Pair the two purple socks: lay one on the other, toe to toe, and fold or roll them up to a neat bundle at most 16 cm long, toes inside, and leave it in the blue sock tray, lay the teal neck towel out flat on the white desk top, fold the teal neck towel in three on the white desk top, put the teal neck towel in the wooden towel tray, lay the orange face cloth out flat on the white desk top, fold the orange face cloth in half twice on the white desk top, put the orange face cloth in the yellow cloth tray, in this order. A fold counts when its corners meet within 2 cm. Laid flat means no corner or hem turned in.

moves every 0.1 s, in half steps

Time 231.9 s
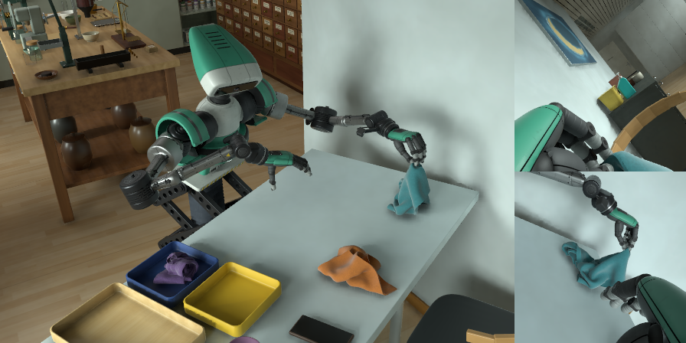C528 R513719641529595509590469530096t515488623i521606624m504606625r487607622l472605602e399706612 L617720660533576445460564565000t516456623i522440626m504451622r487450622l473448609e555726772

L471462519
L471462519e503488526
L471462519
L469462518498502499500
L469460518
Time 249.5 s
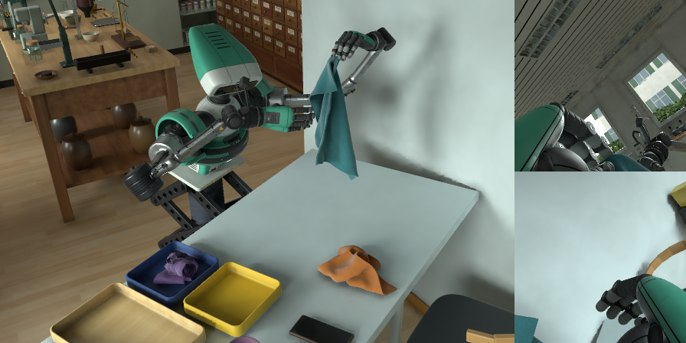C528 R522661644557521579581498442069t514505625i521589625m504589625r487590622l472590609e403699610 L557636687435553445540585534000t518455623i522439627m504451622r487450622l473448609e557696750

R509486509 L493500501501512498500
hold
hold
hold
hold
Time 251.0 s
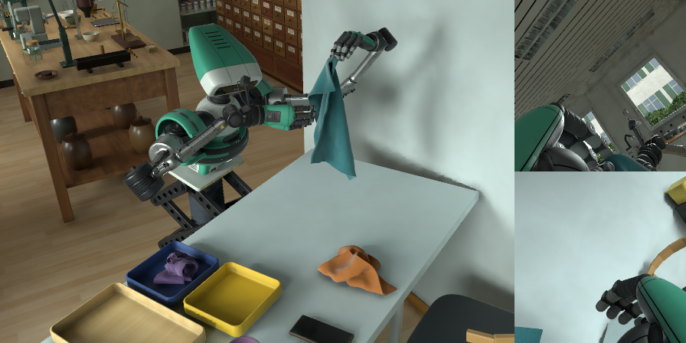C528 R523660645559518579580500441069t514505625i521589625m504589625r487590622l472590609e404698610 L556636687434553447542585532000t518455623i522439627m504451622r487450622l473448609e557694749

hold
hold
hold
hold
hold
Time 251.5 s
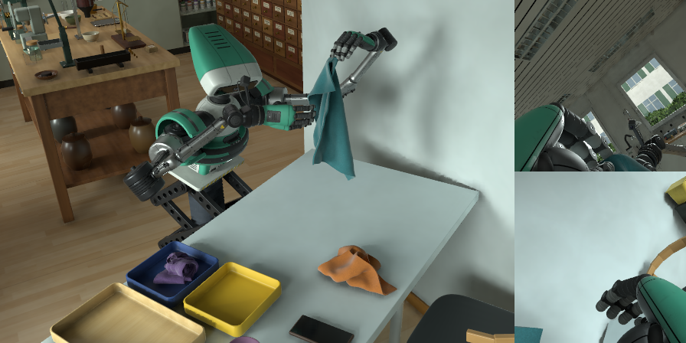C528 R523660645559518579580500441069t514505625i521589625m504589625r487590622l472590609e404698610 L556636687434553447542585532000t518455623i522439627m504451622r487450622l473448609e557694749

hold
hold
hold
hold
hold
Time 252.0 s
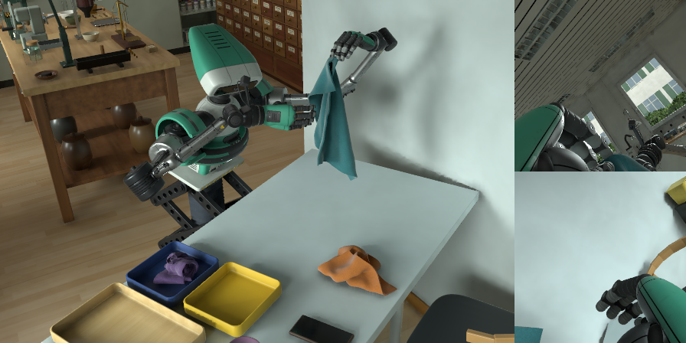C528 R523660645559518579580500441069t514505625i521589625m504589625r487590622l472590609e404698610 L556636687434553447542585532000t518455623i522439627m504451622r487450622l473448609e557694749

hold
hold
hold
hold
hold
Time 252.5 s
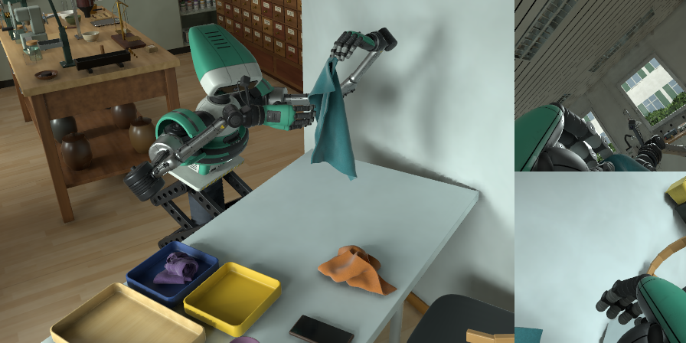C528 R523660645559518579580500441069t514505625i521589625m504589625r487590622l472590609e404698610 L556636687434553447542585532000t518455623i522439627m504451622r487450622l473448609e557694749

hold
hold
hold
hold
hold
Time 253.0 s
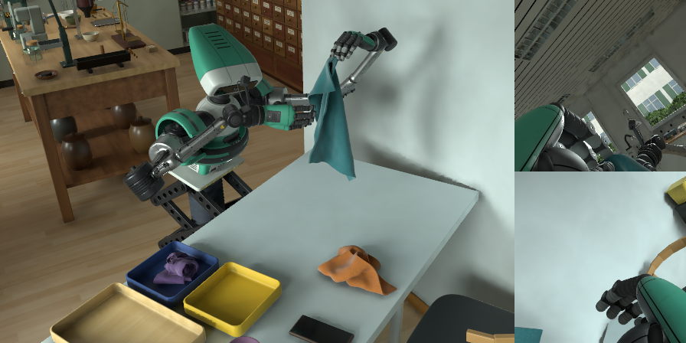C528 R523660645559518579580500441069t514505625i521589625m504589625r487590622l472590609e404698610 L556636687434553447542585532000t518455623i522439627m504451622r487450622l473448609e557694749

hold
hold
hold
hold
hold
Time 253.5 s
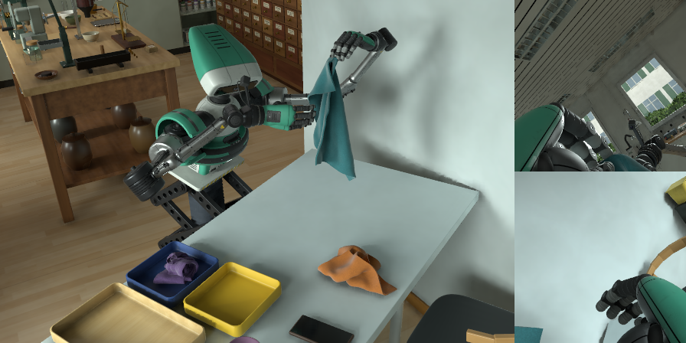C528 R523660645559518579580500441069t514505625i521589625m504589625r487590622l472590609e404698610 L556636687434553447542585532000t518455623i522439627m504451622r487450622l473448609e557694749

hold
hold
hold
hold
hold
hold
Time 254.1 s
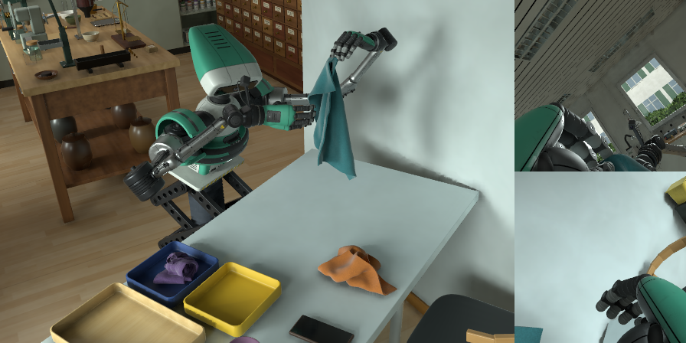C528 R523660645559518579580500441069t514505625i521589625m504589625r487590622l472590609e404698610 L556636687434553447542585532000t518455623i522439627m504451622r487450622l473448609e557694749

hold
hold
hold
hold
hold
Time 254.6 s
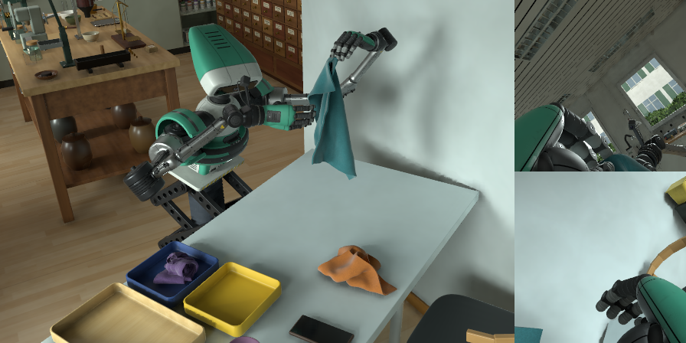C528 R523660645559518579580500441069t514505625i521589625m504589625r487590622l472590609e404698610 L556636687434553447542585532000t518455623i522439627m504451622r487450622l473448609e557694749

hold
hold
hold
hold
hold
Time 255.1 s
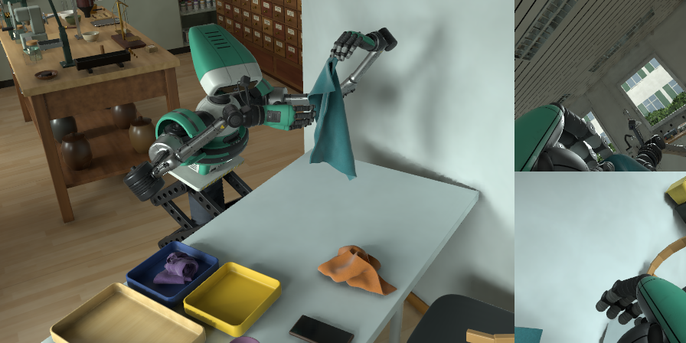C528 R523660645559518579580500441069t514505625i521589625m504589625r487590622l472590609e404698610 L556636687434553447542585532000t518455623i522439627m504451622r487450622l473448609e557694749

hold
hold
hold
hold
hold
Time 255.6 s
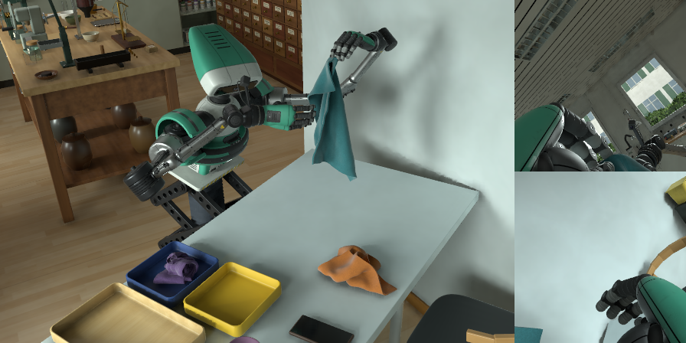C528 R523660645559518579580500441069t514505625i521589625m504589625r487590622l472590609e404698610 L556636687434553447542585532000t518455623i522439627m504451622r487450622l473448609e557694749

hold
hold
hold
hold
R512498503503490499500i500499500m500499500l501500500 L495500502502502501500
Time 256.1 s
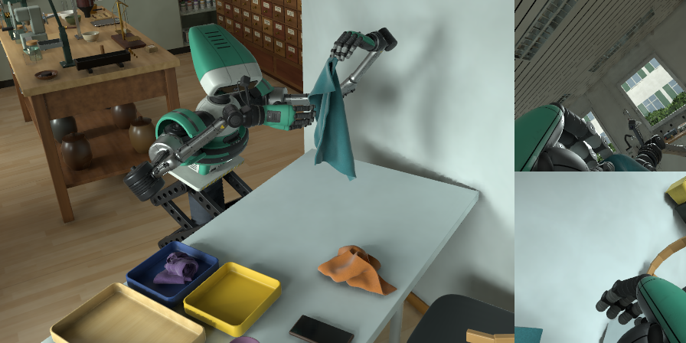C528 R523660645558518579581500441069t514505625i521589625m504589625r487590622l472590609e404698610 L556636687434553447542585532000t518455623i522439627m504451622r487450622l473448609e557694749

R526498506504480497500t501503500i500497500r500496500l500499500 L493500505502506501500
R533500509504476497500t501512500i499493500m500497500 L493500505
R532498511504476497500t500504500i500496500m500496500l500498500 L495498506500506500500
R529498514505476498500t500505500i500496500r500498500 L492498507500506500500
R528498516505476498500t500498500i500499500l500498500 L491498509501508498500
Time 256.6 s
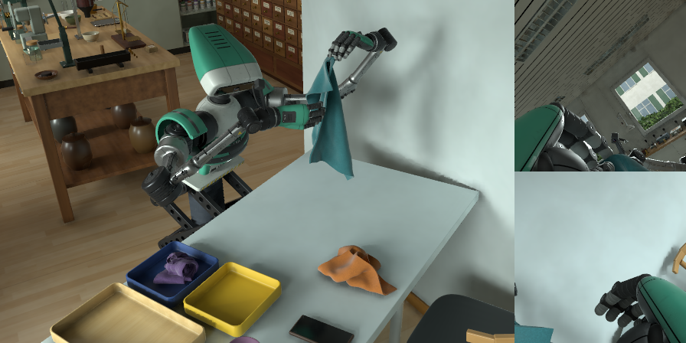C528 R530659648541513590591500459057t515512625i521583625m504585625r487586622l473587609e417702608 L554636688431553451544585531000t518455623i522439627m504451622r487450622l473448609e557694748

R526498515504476497500t500501500r500497500l500498500e555512500 L492500507501506498500
R526498515504476497500t500500499i500499500m500497500l500497500 L492500507501506498500
R525498517504476497500t500502500i500498500m500499500r500497500 L490500506500506500500
R524498520504476500500t500507500i500495500m500498500r500497500l500498500 L490500506500508500500
R521498521504476500500t500501500i500499500 L490500506502508501500
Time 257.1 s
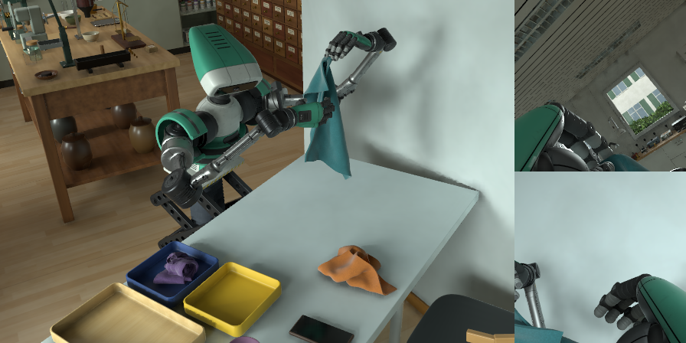C528 R536659653521510597598500479051t515515624i521580625m504583625r488582622l473584609e432706609 L552637690429554456546584529000t518455623i522439627m504451622r487450622l473448609e556694747

R520498523504476500500t500506500i500497500m500497500r500497500l500498500 L492500507503506499500
R520498523504478500500t500498500i500500501m500497500 L492500507501506498500e502498505
R519498525504478500500t499500500i500499500r500498500l500498500 L490500506501506498500
R519498525503478499500t500498500m500497500 L490500506500506500500
R521498526503476499500t500501500i500498499r500498500l500498500 L490498506500508500500
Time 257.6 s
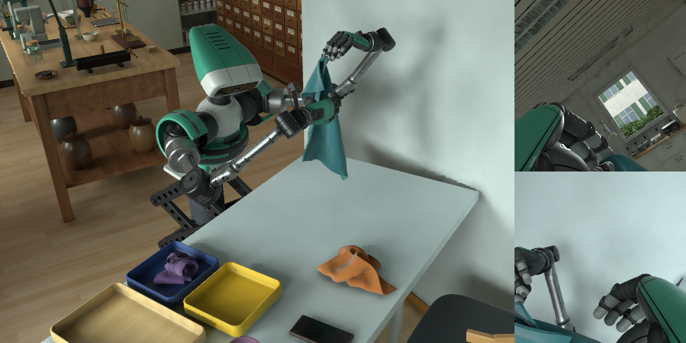C528 R540659658501507600600500499048t515515624i521579625m504579625r488579622l473581609e445707613 L550637692427555460548583527000t518455623i522439627m504451622r487450622l473448609e557694747

R520498527504476500500t500503500i500497500m500499500 L490500506500508500500
R520498527504478500500t501508499i500495500m500499500r500498500l500498500 L490500506501508498500
R517498528504478500500t500502500i500499500 L490500506501508498500
R516500528504480500500t500499500m500498500e539490521 L490500506500508500500
R509500518502486501500
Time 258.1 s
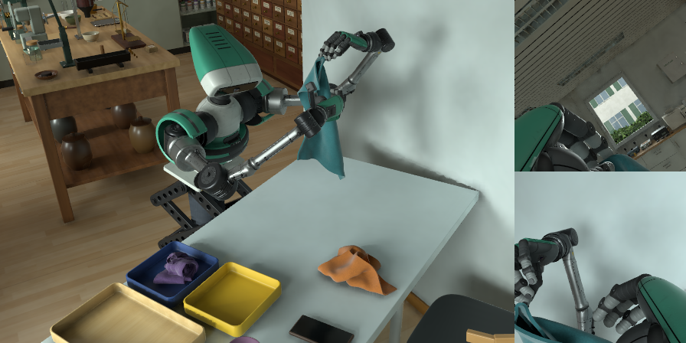C528 R544659665482503598598500518043t515519624i521576625m504577625r488577622l473579609e458706618 L548637693425556465550583524000t518455623i522439627m504451622r487450622l473448609e556694746

L496498503
R500500500500500500500
hold
hold
hold
